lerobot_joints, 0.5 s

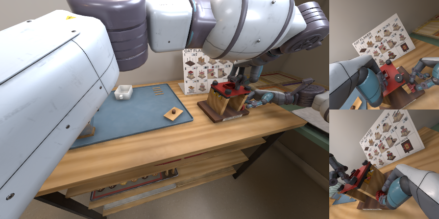R joints 92 80 -65 79 156 -66 -4, 696 -499 52, -24 91 -34, 97 19 -18, 6, tips 21 39 153, 24 76 155, 9 55 93. L joints 145 -15 -92 75 72 -92 96, 691 -395 163, 1 -1 -100, -99 -12 0, 0, tips 30 -55 100, 26 -59 153, 8 -54 93. Torso joints 279. Camera 263 -9 400, 78 -8 -62, -11 -99 0
{"right_j1.pos": 92.4, "right_j2.pos": 80.5, "right_j3.pos": -64.5, "right_j4.pos": 79.3, "right_j5.pos": 156.1, "right_j6.pos": -65.6, "right_j7.pos": -3.7, "right_grip.pos": 5, "right_thumb_x.pos": 21.4, "right_thumb_y.pos": 39.1, "right_thumb_z.pos": 153.0, "right_index_x.pos": 23.8, "right_index_y.pos": 76.5, "right_index_z.pos": 155.2, "right_middle_x.pos": 8.8, "right_middle_y.pos": 54.6, "right_middle_z.pos": 93.1, "left_j1.pos": 144.5, "left_j2.pos": -14.9, "left_j3.pos": -92.2, "left_j4.pos": 74.6, "left_j5.pos": 71.9, "left_j6.pos": -91.8, "left_j7.pos": 96.1, "left_grip.pos": 0, "left_thumb_x.pos": 29.7, "left_thumb_y.pos": -54.6, "left_thumb_z.pos": 99.7, "left_index_x.pos": 26.0, "left_index_y.pos": -58.7, "left_index_z.pos": 153.3, "left_middle_x.pos": 8.2, "left_middle_y.pos": -54.1, "left_middle_z.pos": 93.0, "t1.pos": 279.4}

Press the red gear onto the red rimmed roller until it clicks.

{"right_j1.pos": 92.1, "right_j2.pos": 80.4, "right_j3.pos": -64.5, "right_j4.pos": 79.2, "right_j5.pos": 156.2, "right_j6.pos": -65.6, "right_j7.pos": -4.0, "right_grip.pos": 5, "right_thumb_x.pos": 21.6, "right_thumb_y.pos": 39.7, "right_thumb_z.pos": 153.8, "right_index_x.pos": 23.8, "right_index_y.pos": 76.8, "right_index_z.pos": 155.3, "right_middle_x.pos": 8.8, "right_middle_y.pos": 54.6, "right_middle_z.pos": 93.2, "left_j1.pos": 144.5, "left_j2.pos": -14.9, "left_j3.pos": -92.2, "left_j4.pos": 74.6, "left_j5.pos": 71.9, "left_j6.pos": -91.8, "left_j7.pos": 96.1, "left_grip.pos": 0, "left_thumb_x.pos": 29.9, "left_thumb_y.pos": -55.0, "left_thumb_z.pos": 99.6, "left_index_x.pos": 25.3, "left_index_y.pos": -59.2, "left_index_z.pos": 153.5, "left_middle_x.pos": 8.8, "left_middle_y.pos": -54.3, "left_middle_z.pos": 93.4, "t1.pos": 279.4}
